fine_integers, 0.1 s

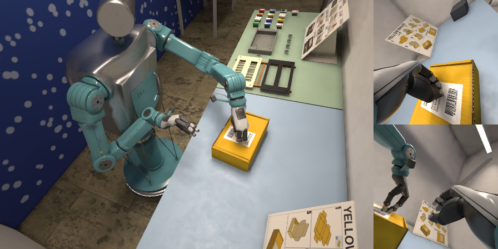R 433 -129 926, 89 -15 -42, 38 -23 89, 23, tips 15 39 124, 21 82 128, 5 72 126. L 597 -49 871, -1 1 -100, -60 80 1, 7, tips 15 -36 124, 21 -58 126, 4 -58 126. Base. Camera 688 -598 1590, -33 57 -75, 91 39 -11
43337,-12884,92625,17528,12514,9699,2318,1504,3867,12439,2146,8160,12826,450,7210,12583,59678,-4871,87130,9961,-29769,-141,667,1540,-3617,12417,2086,-5797,12601,416,-5770,12564,0,0,0

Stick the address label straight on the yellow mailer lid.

43396,-12865,92602,17532,12514,9695,2317,1507,3903,12407,2153,8191,12827,455,7139,12586,58563,-4573,86330,9910,-29706,-371,688,1520,-3577,12449,2097,-5747,12615,414,-5775,12544,2,0,0
